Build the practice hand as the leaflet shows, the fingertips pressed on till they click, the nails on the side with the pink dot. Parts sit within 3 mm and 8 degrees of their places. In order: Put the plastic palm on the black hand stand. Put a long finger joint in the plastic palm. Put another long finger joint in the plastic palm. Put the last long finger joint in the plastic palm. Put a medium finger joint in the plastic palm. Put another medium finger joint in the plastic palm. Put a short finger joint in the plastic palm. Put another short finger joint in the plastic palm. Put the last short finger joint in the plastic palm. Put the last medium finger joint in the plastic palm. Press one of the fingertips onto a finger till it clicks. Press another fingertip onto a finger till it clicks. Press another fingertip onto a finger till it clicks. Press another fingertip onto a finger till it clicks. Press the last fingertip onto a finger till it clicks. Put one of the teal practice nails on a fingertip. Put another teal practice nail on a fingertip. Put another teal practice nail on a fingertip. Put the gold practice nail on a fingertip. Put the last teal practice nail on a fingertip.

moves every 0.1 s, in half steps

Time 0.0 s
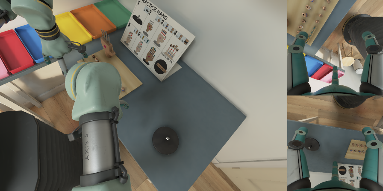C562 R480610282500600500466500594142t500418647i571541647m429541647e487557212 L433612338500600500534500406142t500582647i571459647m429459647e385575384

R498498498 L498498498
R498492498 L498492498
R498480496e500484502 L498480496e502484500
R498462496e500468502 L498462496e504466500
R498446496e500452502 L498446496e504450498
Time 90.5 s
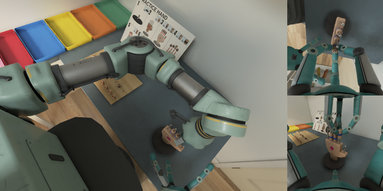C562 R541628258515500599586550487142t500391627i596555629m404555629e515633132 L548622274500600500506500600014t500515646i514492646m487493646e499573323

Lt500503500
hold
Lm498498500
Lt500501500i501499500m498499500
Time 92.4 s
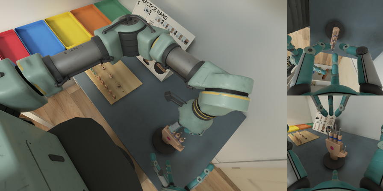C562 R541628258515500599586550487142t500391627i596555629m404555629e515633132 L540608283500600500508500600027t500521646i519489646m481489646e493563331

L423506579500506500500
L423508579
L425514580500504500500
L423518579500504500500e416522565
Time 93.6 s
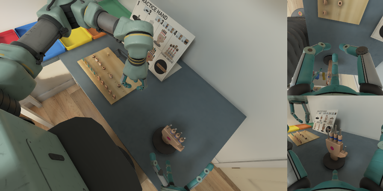C562 R541628258515500599586550487142t500391627i596555629m404555629e515633132 L498621330501600499517501599027t500521646i519489646m481489646e440571364

L423524581502504500500
L427526582500506500500
L429530584
L429532586500504500500
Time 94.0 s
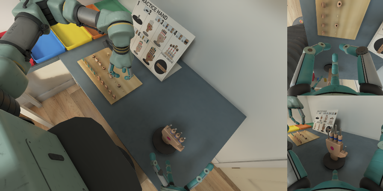C562 R541628258515500599586550487142t500391627i596555629m404555629e515633132 L484627346501600499520501598027t500521646i519489646m481489646e419572365

L429534584502504500500
L433536580502506500500
L442546569
L452556557502504500500
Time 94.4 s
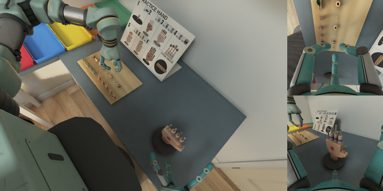C562 R541628258515500599586550487142t500391627i596555629m404555629e515633132 L472635360501600499523501597027t500521646i519489646m481489646e403574363

L463562542
L472562530
L481558517
L489554509
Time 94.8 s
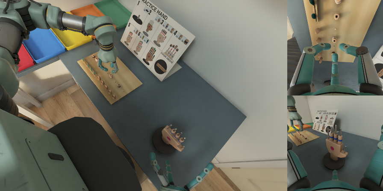C562 R541628258515500599586550487142t500391627i596555629m404555629e515633132 L467647366500600500524500597027t500521646i519489646m481489646e398578362

L496546502
L502538498500500500500
L502526498
L500516498
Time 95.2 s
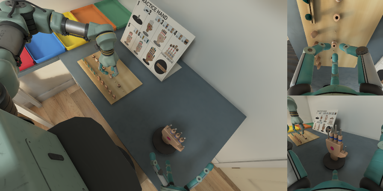C562 R541628258515500599586550487142t500391627i596555629m404555629e515633132 L468654366500600499524501597027t500521646i519489646m481489646e399581362

hold
hold
L500498498
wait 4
L500496496
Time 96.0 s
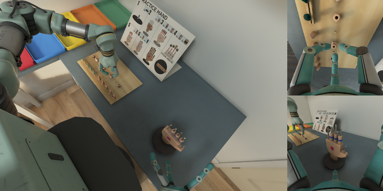C562 R541628258515500599586550487142t500391627i596555629m404555629e515633132 L468655366500600499524500597027t500521646i519489646m481489646e399582361

hold
hold
hold
L498500498
L498504498
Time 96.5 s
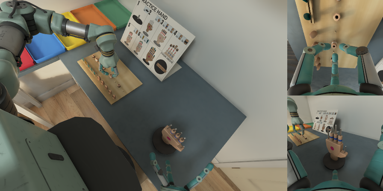C562 R541628258515500599586550487142t500391627i596555629m404555629e515633132 L468655366500600499524500597027t500521646i519489646m481489646e399582361

L496510498
L496516498
L496518498
L498516498
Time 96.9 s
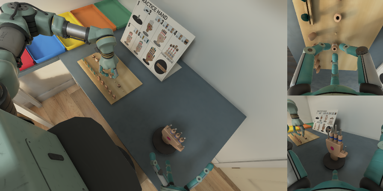C562 R541628258515500599586550487142t500391627i596555629m404555629e515633132 L467658366500600499524500597027t500521646i519489646m481489646e399583361

L498512498
L498508498
L498502498502500500500
hold
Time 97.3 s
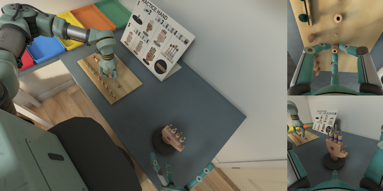C562 R541628258515500599586550487142t500391627i596555629m404555629e515633132 L467660366500600500524500597027t500521646i519489646m481489646e399584361

hold
hold
Lt500496500i496502500m504502500
hold
Lm504502500
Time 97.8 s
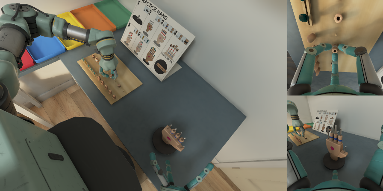C562 R541628258515500599586550487142t500391627i596555629m404555629e515633132 L467660366500600500524500597020t500518646i516491646m484491647e399584361

Lt500496500i496502500m504503500
Li496502500m504503500
Lt500496500i496502500m504503500
Lt500496501i496502500m505503500
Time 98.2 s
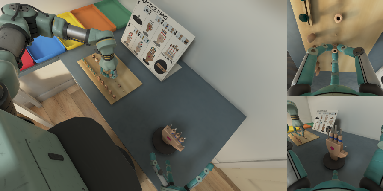C562 R541628258515500599586550487142t500391627i596555629m404555629e515633132 L467660366500600500524500597014t500515646i513492647m487493647e399584361

Lt500499499i497502498m504502498
Lt500495497i492505495m509505494
Lt500491494i487508492m514508491
Lt500490495m513507492
